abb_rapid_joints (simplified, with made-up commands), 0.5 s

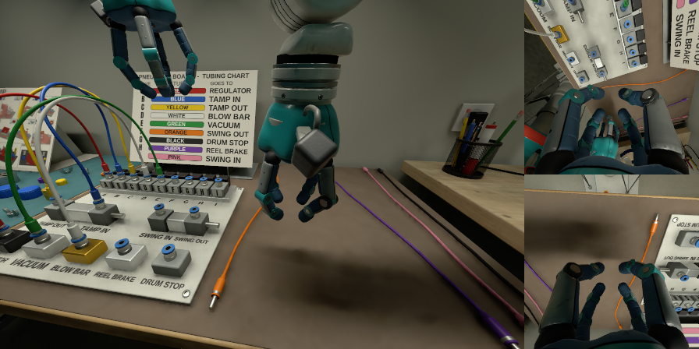R joints 113 30 -106 112 101 -56 58, 361 -38 117, 8 1 -100, 77 63 6, 32, tips 0 -23 123, 22 0 123, 0 23 123, -23 0 123. L joints 86 47 -57 95 97 -100 -94, 465 145 256, 1 -9 -100, 95 32 -2, 32, tips 0 22 123, 23 0 123, 0 -23 123, -23 0 123. Torso joints 485. Base. Head 0 25. Camera 168 0 250, 91 0 -42, 0 -100 0
T_ROB_R: MoveAbsJ [113.3,30.4,-106.1,112.0,100.5,-55.5,57.6], v10, fine, tool0;
T_ROB_R: g_MoveTo 32.1;
T_ROB_R: Set_thumb [0.0,-22.7,123.2];
T_ROB_R: Set_index [22.4,0.0,123.2];
T_ROB_R: Set_middle [0.0,22.8,123.5];
T_ROB_R: Set_ring [-22.7,0.0,123.2];
T_ROB_L: MoveAbsJ [85.7,47.3,-56.7,95.4,97.3,-100.0,-93.9], v10, fine, tool0;
T_ROB_L: g_MoveTo 31.8;
T_ROB_L: Set_thumb [0.0,22.2,123.3];
T_ROB_L: Set_index [22.6,0.0,123.1];
T_ROB_L: Set_middle [0.0,-23.0,123.3];
T_ROB_L: Set_ring [-22.6,0.0,122.9];
Set_torso [485.4];
Set_base [0.0,0.0,0.0];
Set_head [-0.1,25.1];

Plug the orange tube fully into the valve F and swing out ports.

T_ROB_R: MoveAbsJ [102.5,25.9,-98.5,95.4,120.7,-64.4,39.9], v150, fine, tool0;
T_ROB_R: g_MoveTo 32.0;
T_ROB_R: Set_thumb [0.0,-22.8,123.1];
T_ROB_R: Set_index [23.0,0.0,122.7];
T_ROB_R: Set_middle [0.0,22.8,123.6];
T_ROB_R: Set_ring [-23.2,0.0,123.4];
T_ROB_L: MoveAbsJ [90.7,37.5,-63.2,82.0,85.0,-99.3,-115.6], v150, fine, tool0;
T_ROB_L: g_MoveTo 31.2;
T_ROB_L: Set_thumb [0.0,22.3,123.6];
T_ROB_L: Set_index [22.3,0.0,123.1];
T_ROB_L: Set_middle [0.0,-22.8,123.4];
T_ROB_L: Set_ring [-23.0,0.0,123.1];
Set_base [-0.3,0.0,0.0];
